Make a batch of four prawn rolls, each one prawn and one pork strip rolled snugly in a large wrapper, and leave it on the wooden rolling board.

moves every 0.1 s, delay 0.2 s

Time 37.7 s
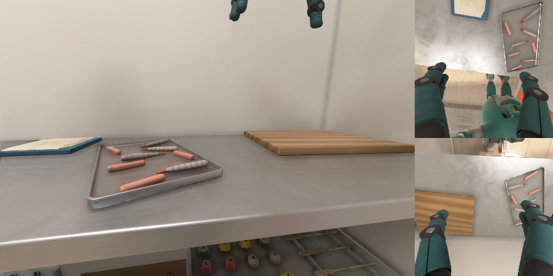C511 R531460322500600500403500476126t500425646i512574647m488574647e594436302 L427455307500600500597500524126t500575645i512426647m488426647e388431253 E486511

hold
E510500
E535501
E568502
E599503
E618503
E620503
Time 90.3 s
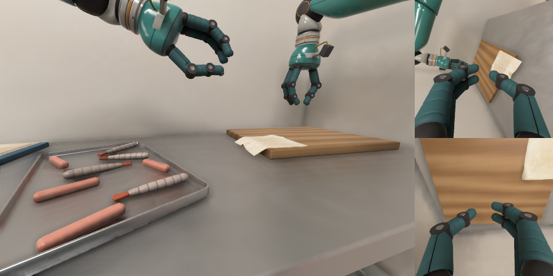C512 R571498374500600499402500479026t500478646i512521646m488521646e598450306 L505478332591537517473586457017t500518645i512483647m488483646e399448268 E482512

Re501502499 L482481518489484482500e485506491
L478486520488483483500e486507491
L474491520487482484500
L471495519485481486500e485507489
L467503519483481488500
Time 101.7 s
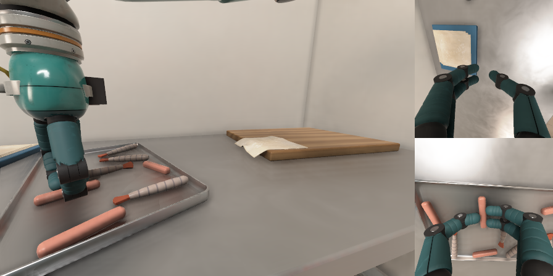C512 R459527292499600500430499571008t500486629i512511630m488511630e529452314 L393501290491595530528531409017t500518645i512483647m488483646e366451205 E482512

hold
hold
R500497500
R499493500
R500491501
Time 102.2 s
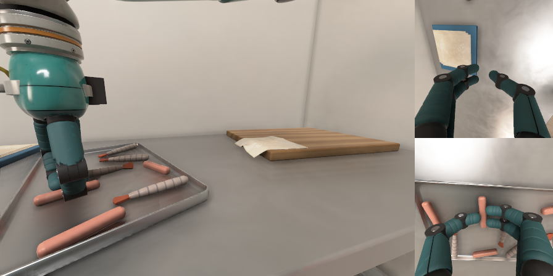C512 R459526292499600500430499571007t500487630i512511631m488511630e529452314 L393501290491595530528531409017t500518645i512483647m488483646e365451205 E482512

R500491501
R500491500
R499491499t500503498m500497498
R500491500
R500492500
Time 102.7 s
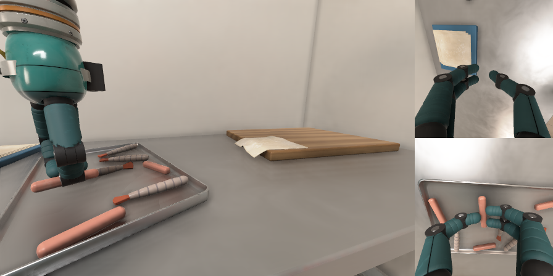C512 R459522292499600500430499571007t500487630i512511631m488511630e530450314 L393501290491595530528531409017t500518645i512483647m488483646e366451205 E482512

R500495500
hold
hold
R506496504499498500500
R513491509499495499500
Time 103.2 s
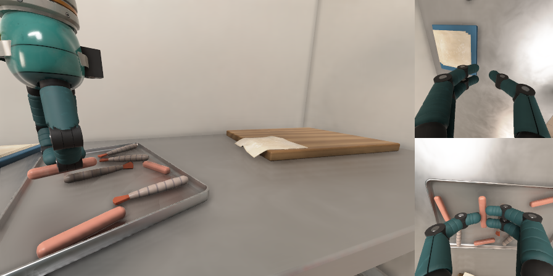C512 R459519292499600500430499571007t500487630i512511631m488511630e530449314 L393501290491595530528531409017t500518645i512483647m488483646e366451205 E482512

R521486515500491499500
R528484518500487500500
R533489520499486500500
R536495523500486500500e540499505
R535498523500485500500
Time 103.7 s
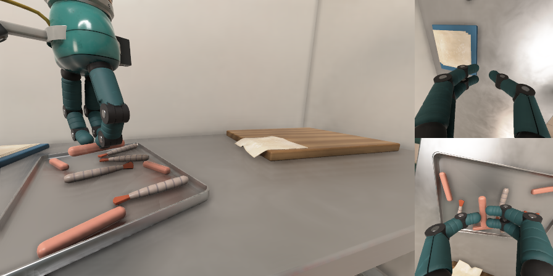C512 R470513299500600500419500559007t500487630i512511631m488511630e545447317 L393501290491595530528531409017t500518645i512483647m488483646e366451205 E482512

R534499523500485499500
R533499522500485499500
R533499522500485500500
R533498522500486500500
R534499521500486499500e533500494
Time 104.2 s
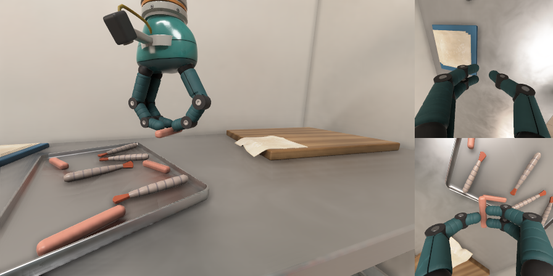C512 R487511310500600499407500537007t500487630i512511631m488511630e561448318 L393500290491595530528531409017t500518645i512483647m488483646e365451205 E482512

R533500521500486499500
R533500521500486500500
R534500521500487500500
R536501521500488500500
R534504521500488500500
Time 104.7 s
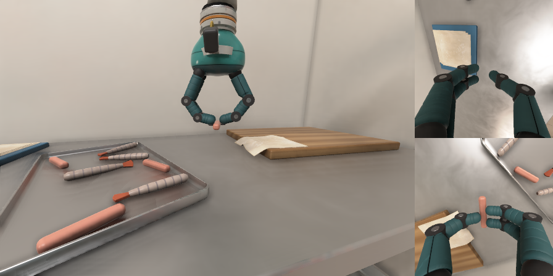C512 R508510323500600499400500508007t500487630i512511631m488511630e584450313 L393500290491595530528531409017t500518645i512483647m488483646e365450205 E482512

R532507521501488499500e524502489
R531513521501489499500 Le501498501
R529515521500491500500
R525514517500493500500
R518511512500495500500
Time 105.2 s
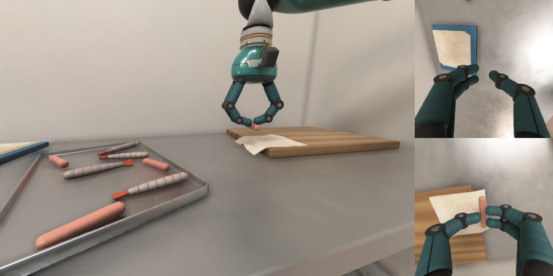C512 R524513334500600500401500487007t500487630i512511631m488511630e594451309 L393500290491595530528531409017t500518645i512483647m488483646e366450206 E482512

R509505506
hold
R500500500
hold
hold
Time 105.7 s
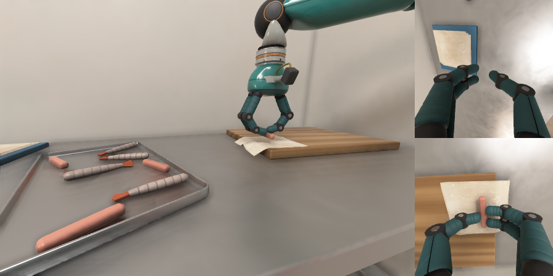C512 R533518339500600499402500480007t500487630i512511631m488511630e599453306 L393500290491595530528531409017t500518645i512483647m488483646e366450205 E482512

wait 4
R499503501500499500500
R498506502
R498507503501499500500
R498506503
R498505501
R499504500
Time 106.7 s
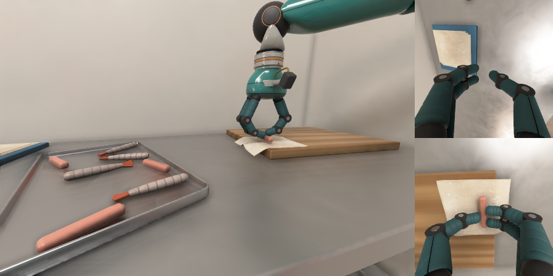C512 R532521340500600500402500479007t500487630i512511631m488511630e598454307 L393500290491595530528531409017t500518645i512483647m488483646e366450205 E482512

R500503500
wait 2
Rt500502499m500498500
Rt500501500i500499500m500499500
Rt500499500i500501500m500501500
Rt500498500i500502500m500502500
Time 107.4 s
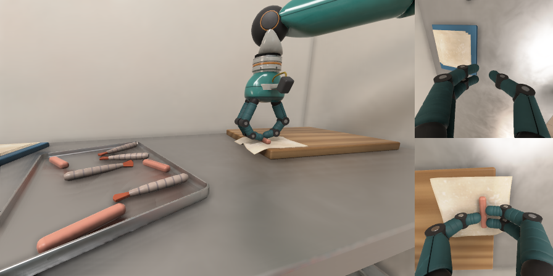C512 R531522341500600501402500478007t500487629i512511631m488511630e598455308 L393500290491595530528531409017t500518645i512483647m488483646e366450205 E482512

Rt500496500i500504500m500504500
Rt500495500i500505500m500505500
R500501500t500493500i500507500m500507501
Rt500496500i500505500m500505501
hold
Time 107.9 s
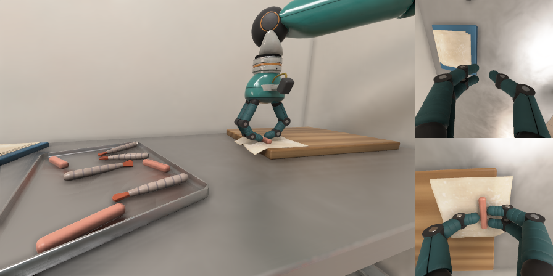C512 R532522341500600500402500478015t500482629i512515631m488515630e598455308 L393500290491595530528531409017t500518645i512483647m488483646e366450205 E482512

hold
Rt500501500
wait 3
R500495500
R500491501
R500490501
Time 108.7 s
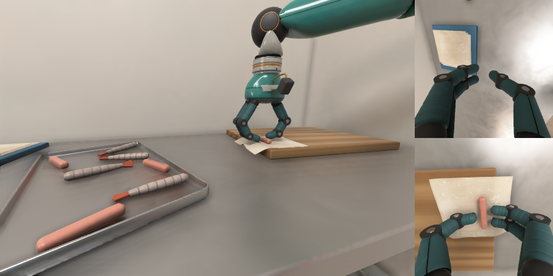C512 R531522341500600500402500478022t500480629i512519631m488519630e598455308 L393500290491595530528531409017t500518645i512483647m488483646e366450205 E482512

R500490500
R500489500
R500490500
hold
R500499501
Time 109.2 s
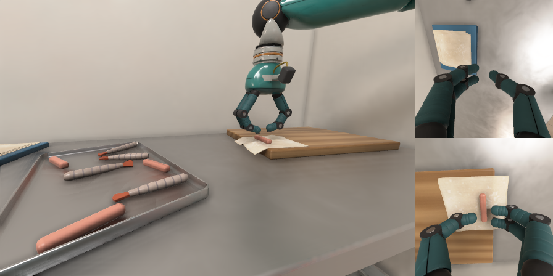C512 R531517341500600500402500478022t500480629i512519631m488519630e598453307 L393500290491595530528531409017t500518645i512483647m488483646e366450205 E482512

hold
R500500500
R499499499
R492498495500504500500
R483496490499508500500
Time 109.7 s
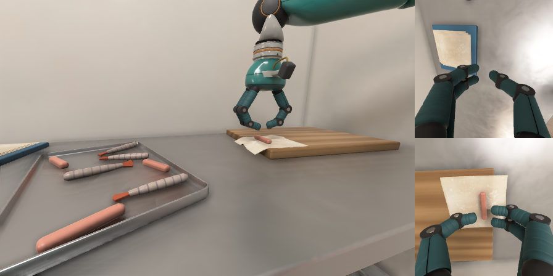C512 R531515341500600500402500479022t500480629i512519631m488519630e598453307 L393500290491595530528531409017t500518645i512483647m488483646e366450205 E482512

R472492485499512500500e482494509
R464489481500516500500
R461492480500517500500
R462496480500517500500
R463497482500517500500e469495510
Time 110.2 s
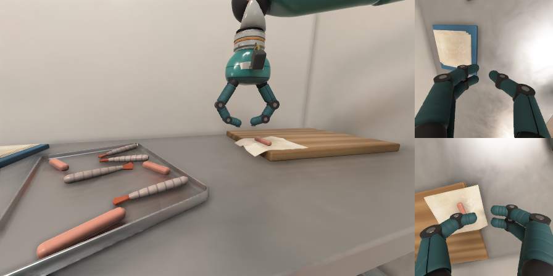C512 R518513333500600500400500500022t500480629i512519631m488519630e591452311 L393501290491595530528531409017t500518645i512483647m488483646e366450205 E482512

R463499484500517500500
R465501484500517500500
R466501484500516501500
R466502484500516501500
R466502485500517500500e467495503
